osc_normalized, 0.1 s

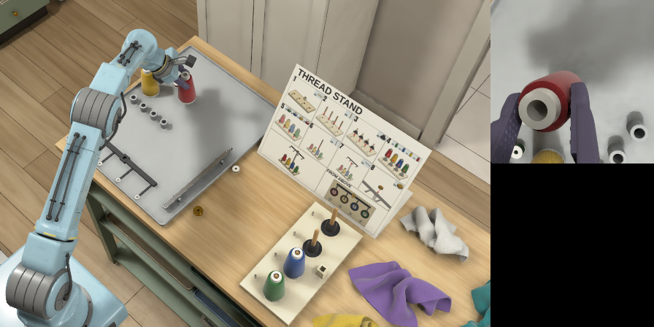R 737 216 115, 41 -42 -81, -71 -71 0, 41. Base. Camera -21 -639 1464, 42 34 -84, 66 -75 2

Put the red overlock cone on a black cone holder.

[0.000, 0.000, 0.000, 0.000, 0.000, 0.000, 0.11, 0.000, 0.000, 0.000]
